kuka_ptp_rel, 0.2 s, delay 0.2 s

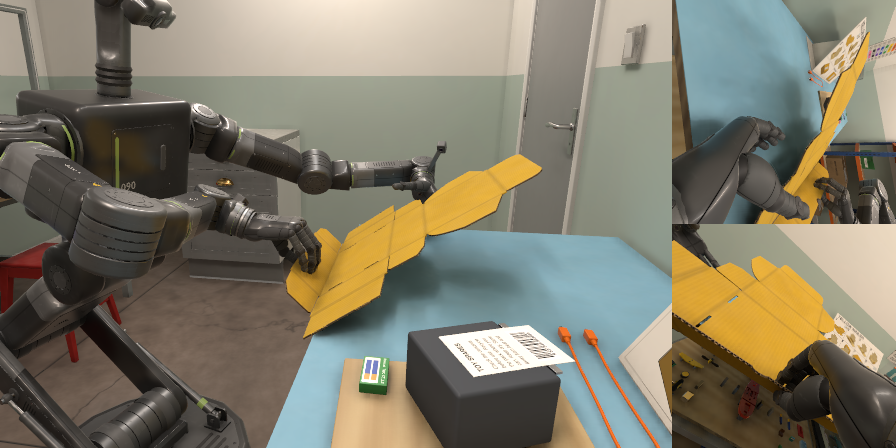R joints 87 17 -105 126 2 -92 99, 452 56 20, 50 15 -86, 82 25 52, 0, tips 15 40 123, 22 52 125, 3 53 124, -12 51 122, -28 50 109. L joints 64 42 -13 34 108 -104 27, 565 373 88, -31 -95 5, -80 29 52, 89, tips 15 5 125, 21 -99 125, 4 -99 126, -13 -99 122, -27 -98 105. Torso joints 181. Base. Camera 841 -693 356, -39 87 -29, 91 41 0

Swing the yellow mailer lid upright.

R: PTP_REL {A1 -0.02, A2 -0.06, A3 -0.01, A4 0.00, A5 -0.01, A6 -0.06, A7 0.00}
R: GRIP(0.4)
L: PTP_REL {A1 0.33, A2 -2.31, A3 -0.36, A4 1.31, A5 -0.88, A6 2.40, A7 1.46}
L: GRIP(88.5)
